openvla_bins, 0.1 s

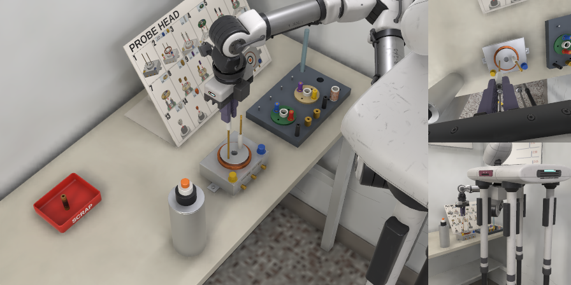R 32 -63 1434, 1 65 76, 64 -58 50, 11. Base. Camera 1258, -1 -65 -76

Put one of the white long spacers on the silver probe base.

128 130 130 128 128 128 18 128 128 128
